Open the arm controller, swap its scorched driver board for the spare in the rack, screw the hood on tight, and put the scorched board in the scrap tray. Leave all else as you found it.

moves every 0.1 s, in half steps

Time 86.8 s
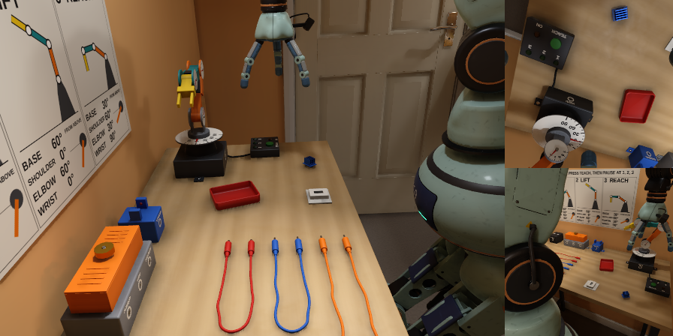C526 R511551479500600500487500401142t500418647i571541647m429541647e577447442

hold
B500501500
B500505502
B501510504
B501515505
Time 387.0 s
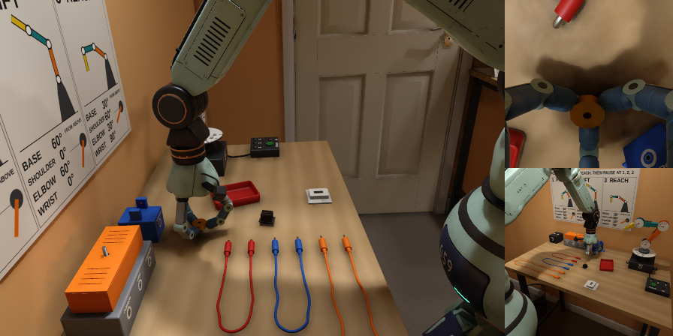C526 R468604401500600500401500485023t500480632i517509632m484510632e526479387

R500482500
R500482500
R497472497
R495462493m502497499
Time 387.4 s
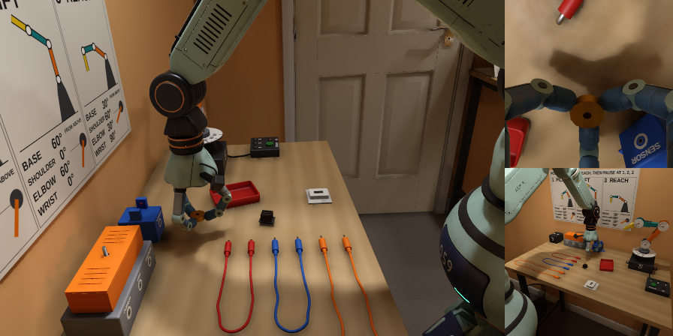C526 R468598401500600500401500485023t500480632i517509632m484510632e528476387

R494456489
R491454484
R487456477500498500500
R481460472
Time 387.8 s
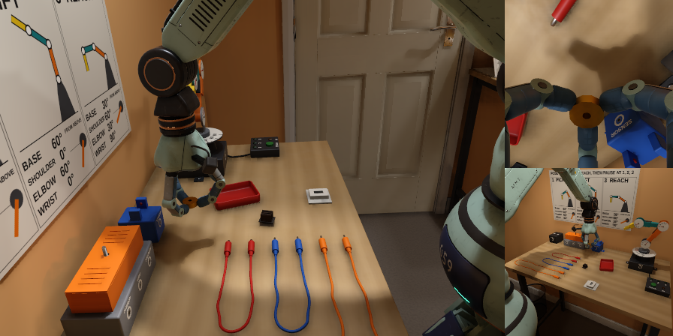C526 R466590397500600500401500484023t500480632i516509632m483509632e532472384

R478464467500498500500
R475468464500496500500i497497498m504499498
R473472464
R471476461500498500500
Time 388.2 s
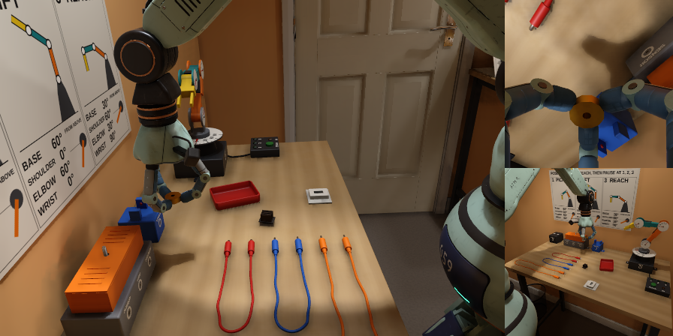C526 R460582388500600501402500482023t500480632i516509632m483509632e532471381

R472480459500496500500
R472484457
R473486455500498500500
R473488453498496502500
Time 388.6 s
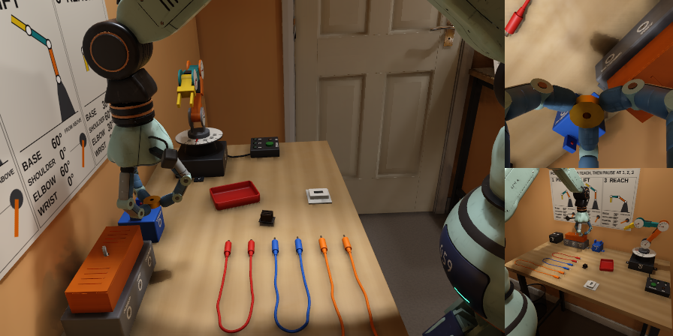C526 R455579380500600501402500480023t500480632i517509632m483509632e530473377

R473488455
R470490457500498500500
R470498459500498500500
R470502459500496500500
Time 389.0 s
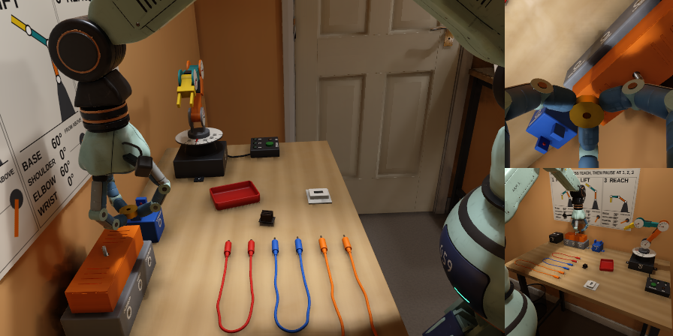C526 R448577369500600500402500478023t500480632i517509632m483509632e527476373

R471504461
R473506466
R476506470
R481504475
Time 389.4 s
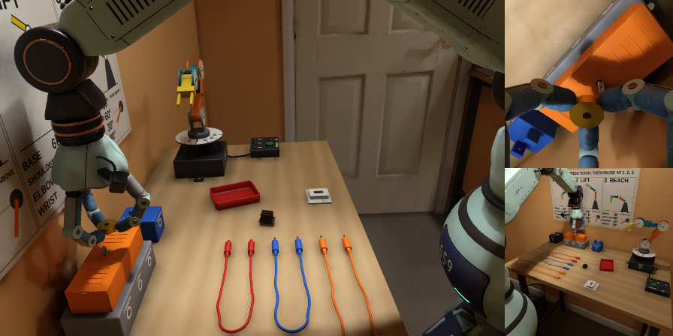C526 R443578363500600500403500477023t500480632i517509632m483509632e523482369

R487502485i497498498m503497498
R491502492500500502500
R497502495
R498500498
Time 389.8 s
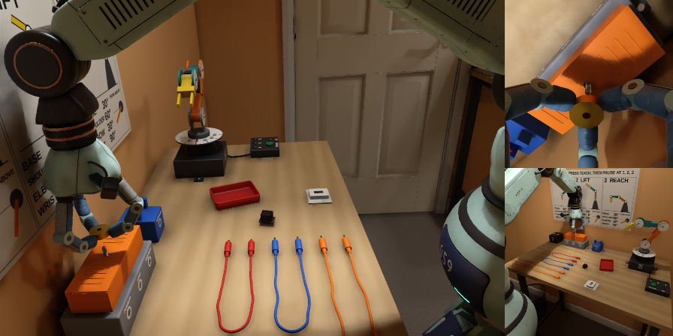C526 R441578360500600500403500477023t500479632i516509632m483509632e522484368

hold
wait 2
R500502500
R500506498
R500508498
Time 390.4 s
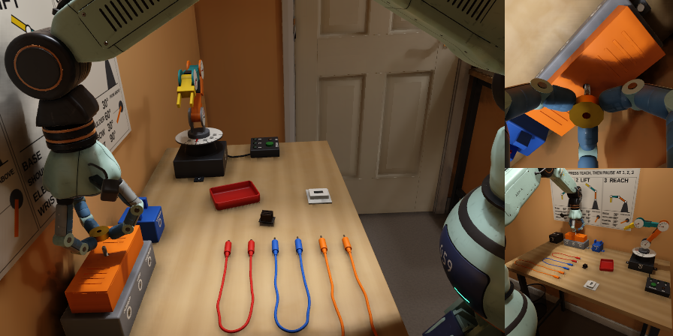C526 R441579360499600500403500477023t500479632i516509632m483509632e521484368

R500508498
R500510498
R500510500500500498500
R502508500
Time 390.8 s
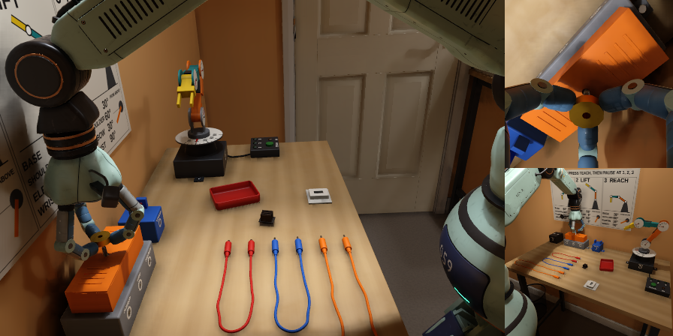C526 R441581360500600500403500477023t500479632i516509632m483509632e521485367

R502508500
R500508500
R500506500
R500506500
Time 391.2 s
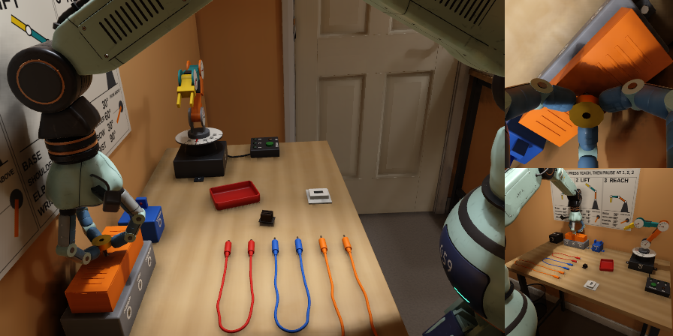C526 R441583360500600500403500477023t500479632i516509632m483509632e520486367

hold
R500504500
R500504500
R500504500
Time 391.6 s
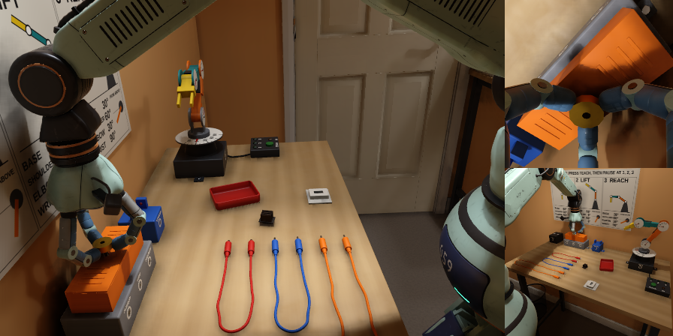C526 R441584360500600500403500477023t500479632i516509632m483509632e520486367

R500504500
R500504500
R500504500
R500504500
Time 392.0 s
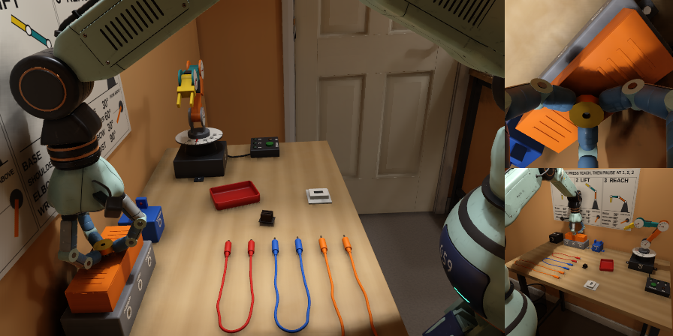C526 R441585360500600500403500477023t500479632i517509632m483509632e520487367

R500504500
R500502500
R500504500
R500506500
R500500500
hold
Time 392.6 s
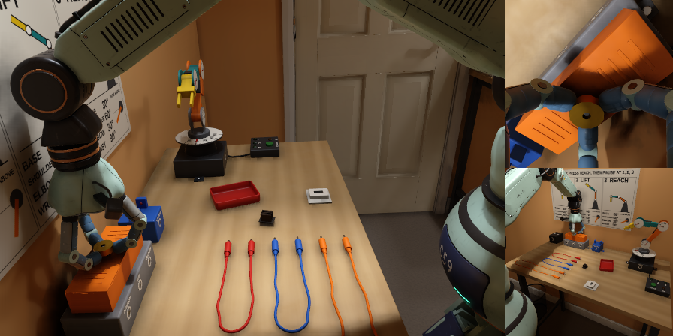C526 R441585360500600501403500477023t500479632i516509632m483509632e520487367

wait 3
R500500500
hold
hold
R500502500500504500500
R500502502500518500500
R500502502500532500500
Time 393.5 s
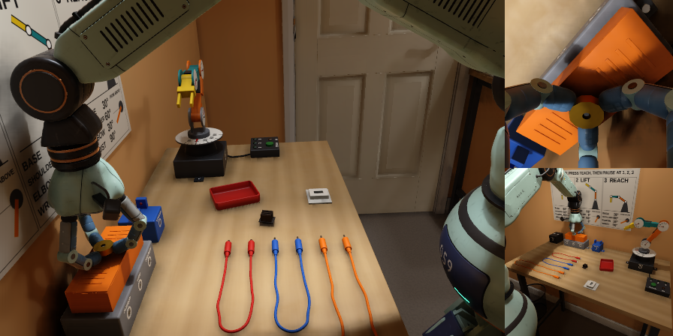C526 R441585360500600501402500480023t500479632i517509632m483509632e520487367

R500502500500542500500
R500502500500548500500
R500502500500552500500
R500502500500544500500
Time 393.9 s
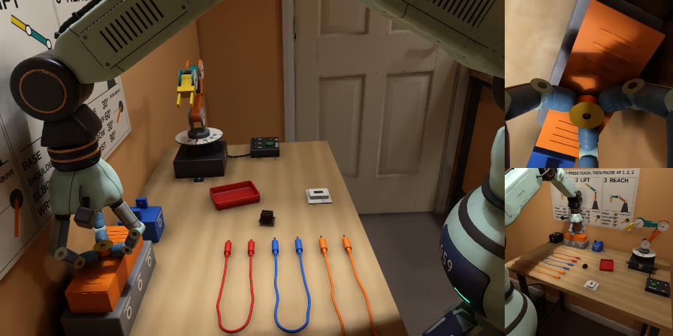C526 R441585360501600500401500513023t500479632i517508632m484509632e520487367

R500502500500522500500
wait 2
Rt500501500i498499500m502498499
R500500500t500501500i499500500m501500500
Rt500498500i501501500m498501500
Rt500496500i503502500m496502500
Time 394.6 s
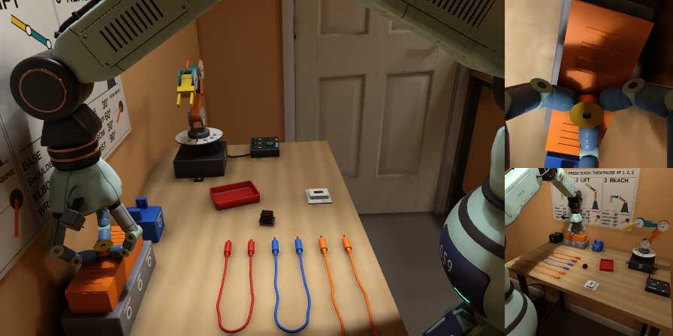C526 R441585360501600500404501528024t500479632i517509632m483510632e520487367

Ri503502500
hold
Ri502502500m498501500
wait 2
Rm499501501
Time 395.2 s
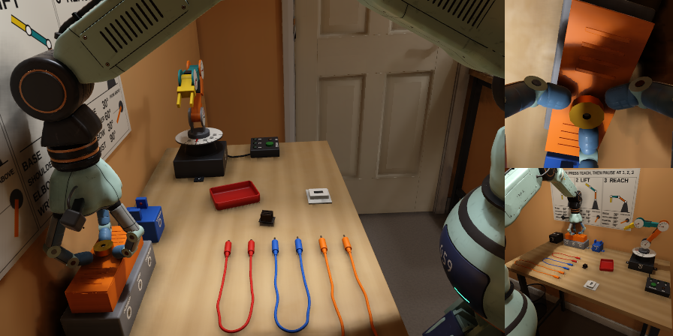C526 R441585360501600500404500528032t500475632i521512632m479512632e520487367

R500498500500496500500i501501501
R500494500500486500500
R500488500500476500500
R500484500500470500500
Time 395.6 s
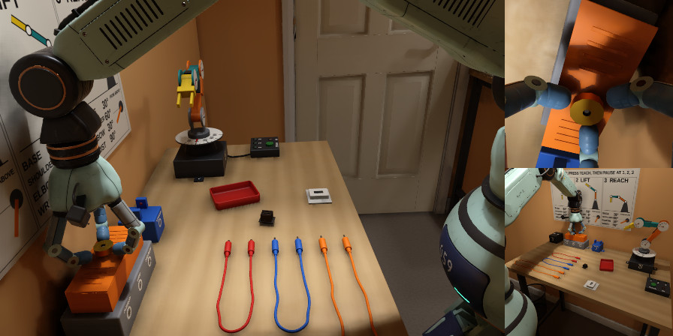C526 R441584360500600500402500518034t500475632i522512633m478512633e520487367

R502482500500468500500
R502482498500470500500
R500484498500478500500
R500492500
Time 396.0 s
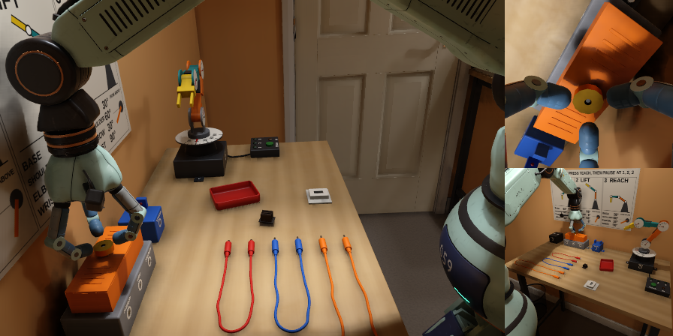C526 R441580360500600500400500496034t500475632i522513633m478512633e521485367

hold
hold
hold
Rt500495505i504502504m496502504
Rt500482513i517510513m483510513
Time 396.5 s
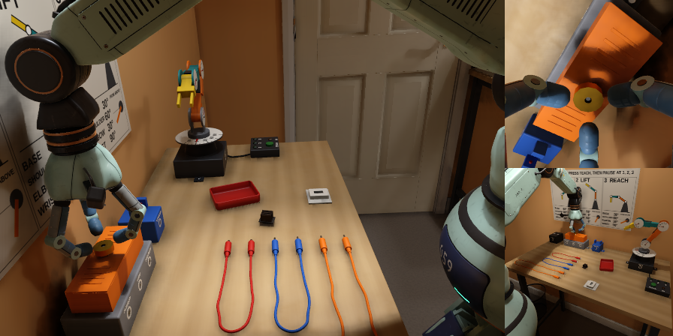C526 R441580360500600500400500496036t500474633i523513634m478513634e521485367

Rt500465515i535520515m465520515
Rt500455509i541524509m459524509
Rt500461502
Ri518511498m482511498
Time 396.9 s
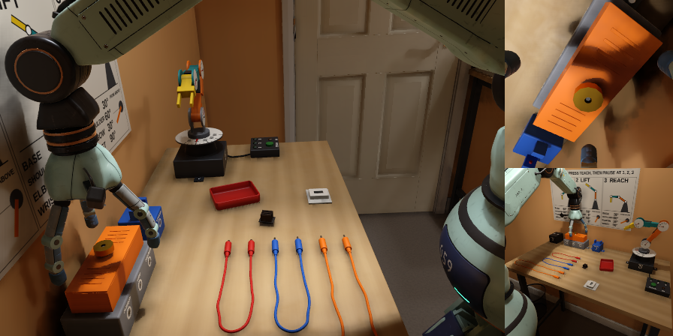C526 R441580360500600500400500496129t500428648i563536648m437536648e521485367

hold
Ri504502499m496502499
Rt500503500i498498500m502498500
Rt500513500i490494500m510494500
R500500500498498498500
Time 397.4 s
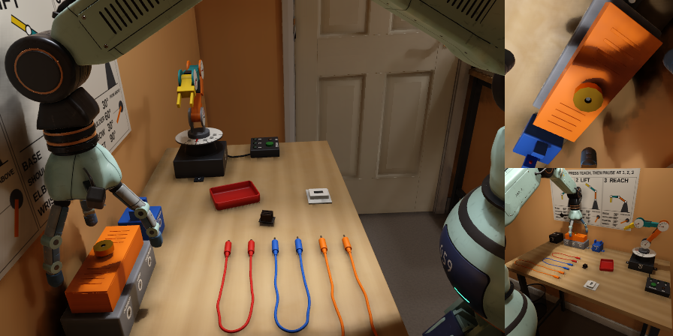C526 R441580360500600500400500496131t500427647i564537647m436537647e521485367

Rt500510499i491495499m509495499
R500500500500500500500t500506499i491495499m509495499
Rt500504500i491495500m509495500
Rt500505500i490494500m510494500
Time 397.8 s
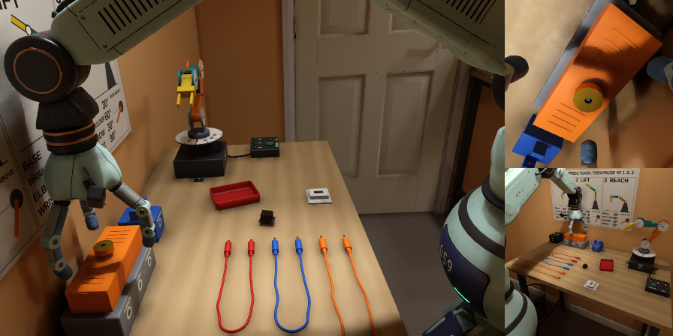C526 R441580360501600500400501495109t500435647i553531647m447531647e521485368

Rt500506500i490494500m511494500
Rt500508500i490494500m510494500
Rt500508500i490494500m510494500
Rt500508500i490494500m510494500
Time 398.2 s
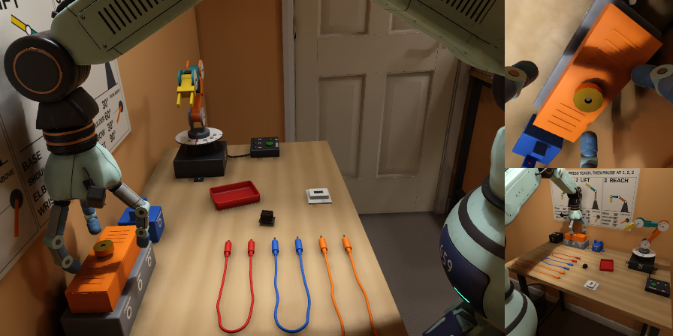C526 R441580360501600500400501495084t500444647i542524647m459524647e521485368

Rt500508500i490494500m510494500
Rt500508500i489494500m510494500
Rt500510500i489494500m510494500
Rt500512500i489494500m511494500
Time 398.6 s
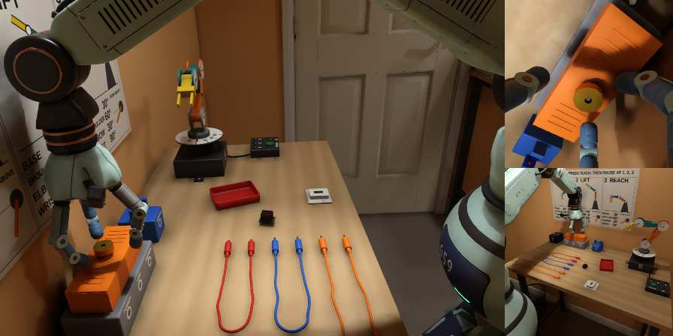C526 R441580360501600500400501495062t500454647i531518647m469518647e521485368

Rt500512500i495497500m506497500
Rt500512500i495497500m505497500
Rt500512500m503498500
Rt500502499i495497498m505497498
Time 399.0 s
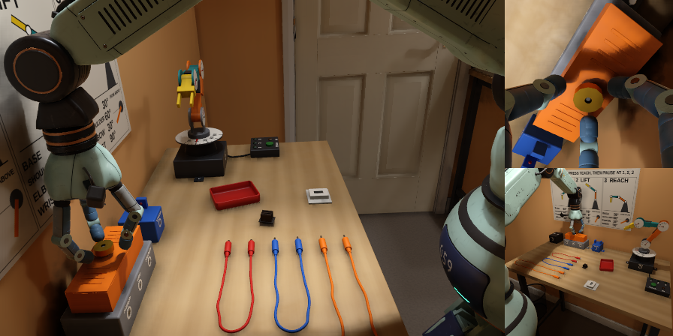C526 R441580360501600500400501495039t500471647i523513647m477513647e521485368

Rt500503500i498499500m501499500
Rt500503499i496498499m503498499
Rt500510498i491495497m508495497
Rt500501500i499500500m501500500
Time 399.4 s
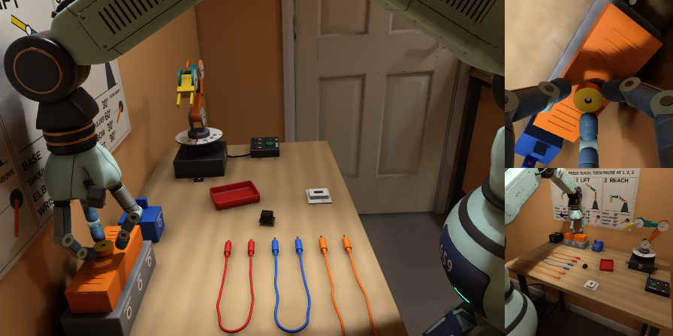C526 R441580360501600500400501495030t500474646i519511645m481511645e521485368

Rt500504499i496498498m505497498
Rt500498501i506503502m495503502
R500502500500490500500
R500502500500476500500m495503502
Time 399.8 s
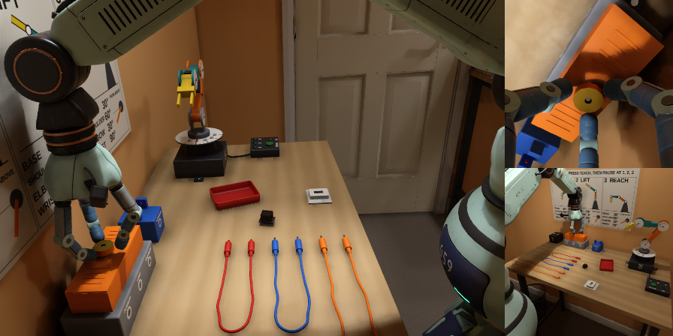C526 R441580360501600500401501489033t500475646i521512646m479512646e521485368

R500504500500470500500i502501501
R500504500500468500500
R500504500500468500500
R500504500500468500500
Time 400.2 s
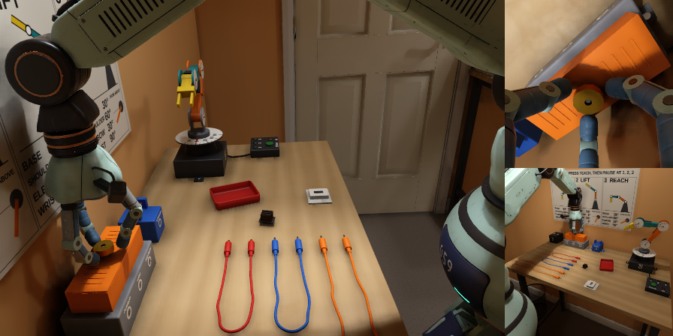C526 R441581360501600500406501466035t500474646i522513647m478513647e521485368

R500504500500468500500
R500504500500470500500
R500504500500480500500
hold
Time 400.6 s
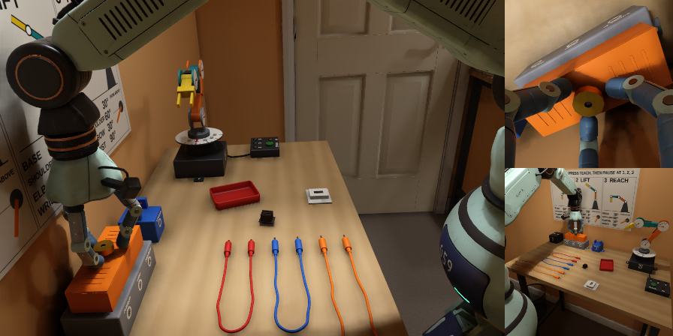C526 R441582360501600500414501449035t500474646i522513647m478513647e521485367

R500500500
Rt500503501i496498500m504498500
Rt500504501i495497500m505497500
Rt500505500i495497500
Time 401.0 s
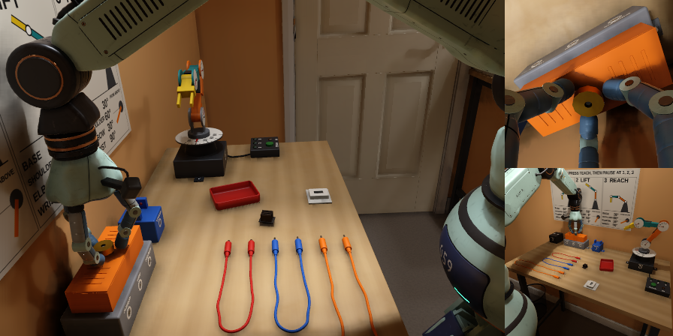C526 R441582360501600500414501449028t500477647i519511647m481511647e521485367

Rt500506500i495497500m505497500
Rt500504498i496498498m504498498
Rt500507497i491495495m508495496
Rt500509495i488493493m511493493
Rm511494494
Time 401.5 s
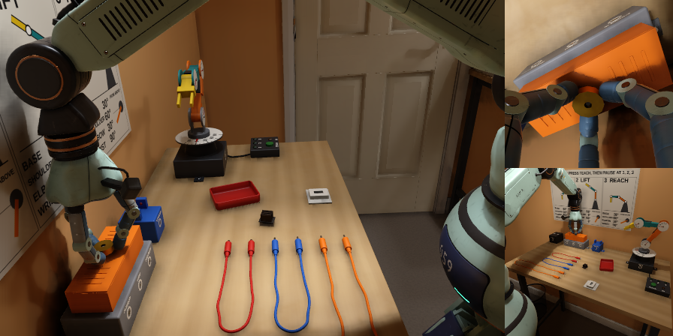C526 R441582360501600500414501449022t500480646i517510646m484510646e521486367

R500500502500502500500m510494495
R500500502500532500500t500508497
R500500502500570500500
R500500502500590500500i489494495
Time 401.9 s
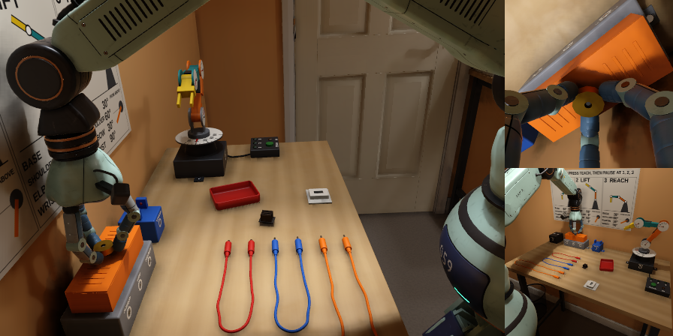C526 R441582360501600500406501465022t500481646i517509646m485510646e520486368

R500500500500594500500t500510496i487493494m510492495
R500500500500594500500t500511495i485493493m511491494
R500500500500592500500t500512495i484492492m513490493
R500500500500562500500
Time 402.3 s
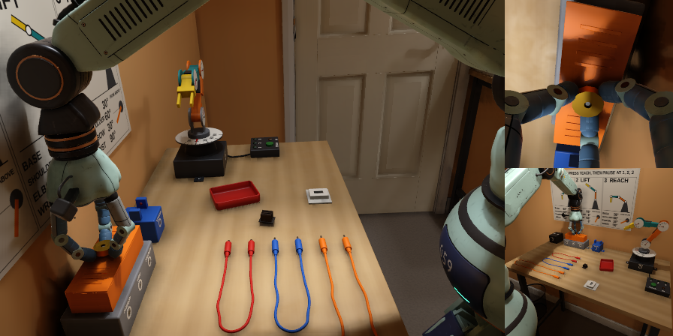C526 R441582360501600500406501535021t500481646i516509646m485510646e520486368

hold
R500500500500504500500t500509496i489494495m509493495
Rt500508496i490494495m508493495
Rt500507497i491495496m507494496
Rt500503499i496498499m503497499
R500502498t500499500i500501500m500501500
Rt500497500i502501500m498501500
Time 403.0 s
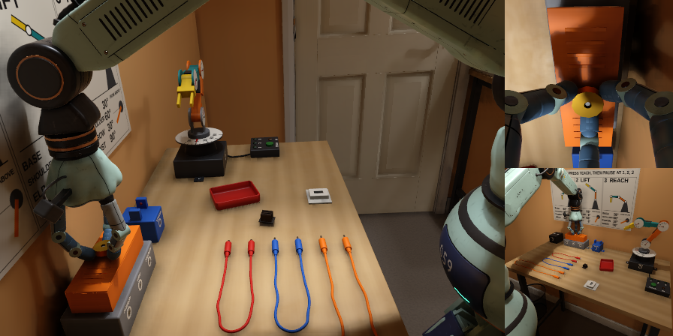C526 R441582360501600499415501552023t500480646i517510647m484510646e520486368

Rt500496500i504502500m496502500
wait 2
Ri502501500
Ri502501500
hold
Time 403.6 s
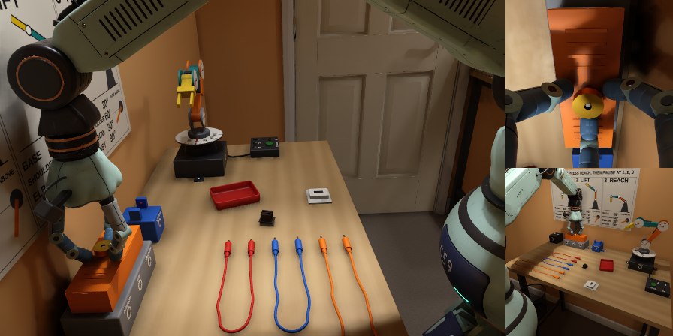C526 R441582360501600499415501552031t500476646i521512646m480512646e520486368

R500500500500498500500
R500500500500468500500
R500500500500430500500i499500500
R500500500500410500500
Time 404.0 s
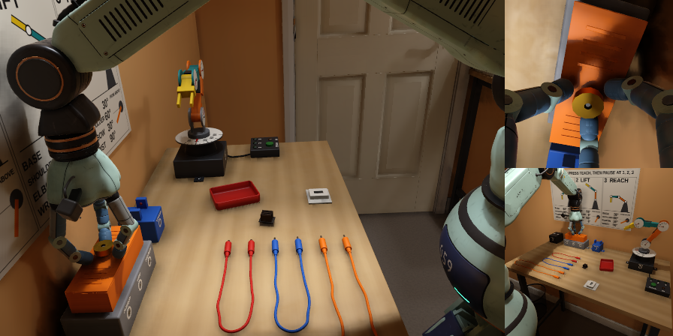C526 R441582360501600500404501528032t500476646i521512646m480512646e520486368

R500500500500406500500
R500500500500406500500
R500500500500408500500
R500500500500438500500i501500500
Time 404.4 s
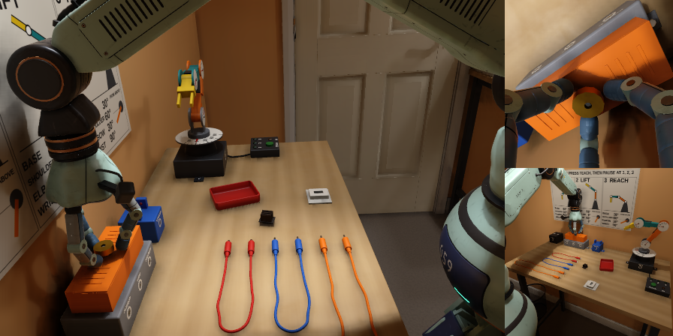C526 R441582360501600500409501458031t500476646i520512646m480512646e520486367

Rt500499500m499501500
R500500500500496500500i502501500
Rt500503500i498499500m502498500
Rt500504500i496498500m503497500
Rt500504500m503498500
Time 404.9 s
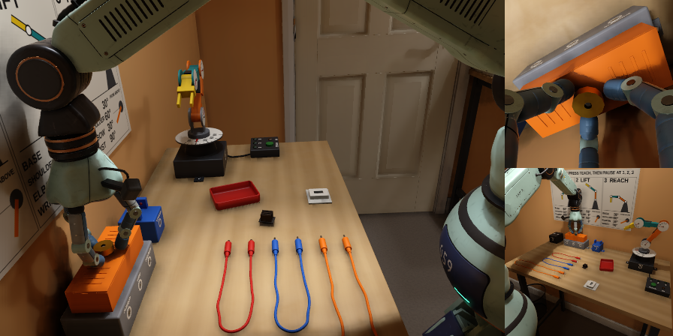C526 R441582360501600500414501449029t500478646i520511646m481511646e520486367

Rt500504500i496498500m504498500
Rt500501500i499500500m501500500
Rt500505498i495497497m506497497
R500500500t500508496i490494495m509494495
Rt500509496i489493495m511494495
Ri490494495m510494495
Rt500509496i490494495
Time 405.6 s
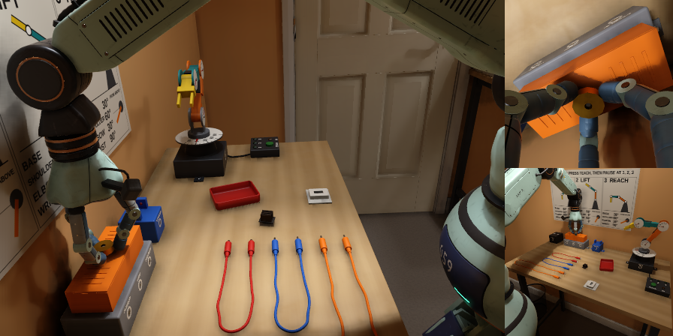C526 R441582360501600500414501449022t500480646i516509646m484509646e520486367

R500498502500502500500m511494495
R500498502500532500500i489494494
R498498502500570500500m511493494
R500498500500590500500t500509496i488494494
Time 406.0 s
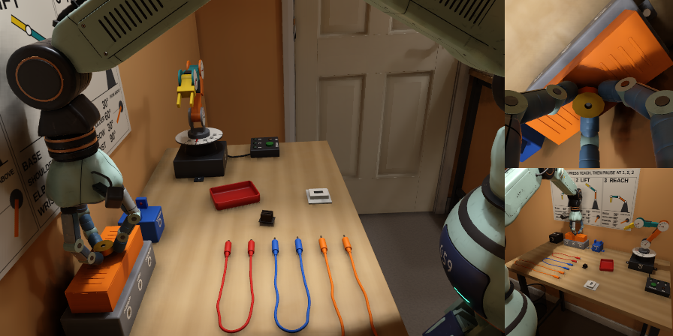C526 R441582360501600500402501482022t500480646i517508646m485510646e520486368

R500498500500594500500t500511495i486494493m512491493
R500498500500594500500i485494493
R500498500500592500500t500510496i487495494m511492494
R500498500500560500500t500504499i495498498m505497498
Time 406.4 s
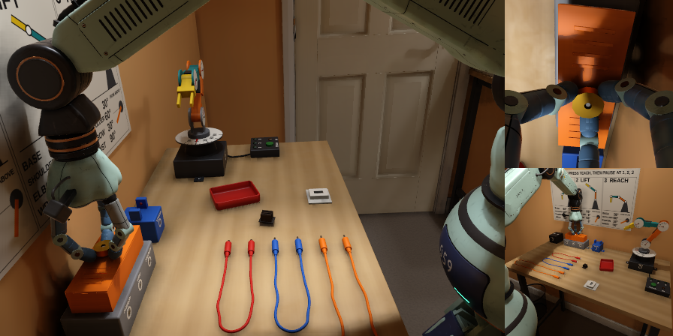C526 R441582360501600499412501547021t500480646i517508646m484509646e520486368

R500498500500524500500t500499500i501500500m500501500
Rt500497500i503501500m498502500
Rt500496500i503502500m497502500
R500500500500500500500
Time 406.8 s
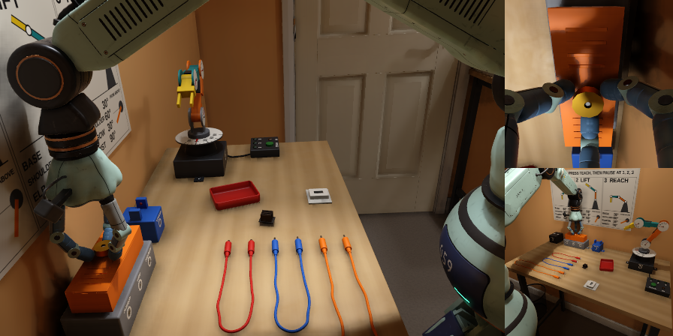C526 R441582360501600499415501552028t500477646i520509646m482511646e520486368

Rt500499500m498501500
Rt500499500i502502500m497501500
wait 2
R500500500500498500500i501501501
R500500500500468500500m499500501
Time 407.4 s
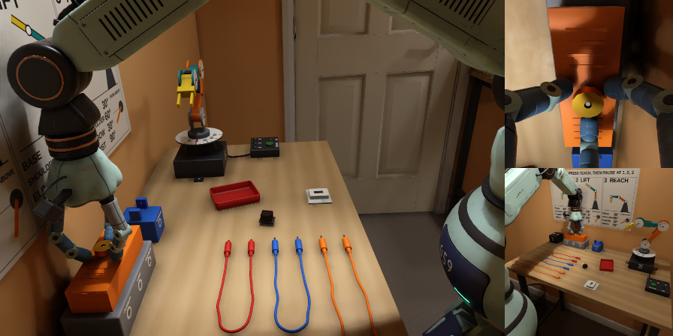C526 R441582360501600499415501552033t500475646i522512646m479513646e520486368

R498500500500430500500
R498500500500410500500i500501500
R500500500500406500500
R502500500500406500500
